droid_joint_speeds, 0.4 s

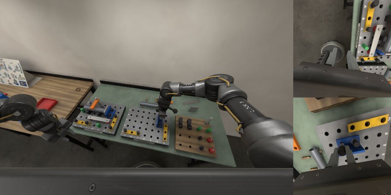R joints 75 13 -109 84 -66 -12 82, 495 -113 120, 0 0 -100, -98 19 0, 22. L joints 88 78 -112 130 -71 -16 25, 310 449 227, 0 0 -100, 91 -42 0, 32. Torso joints 942. Base. Head 0 51. Camera 126 0 812, 63 0 -78, 0 -100 0

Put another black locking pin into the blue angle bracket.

[-0.04, -0.02, -0.02, -0.07, 0.04, -0.01, -0.05, 0.92, 0.00, 0.00, 0.00, 0.00, 0.00, 0.00, 0.00, 0.71, 0.000, 0.000, 0.000, 0.000, 0.00, 0.00]
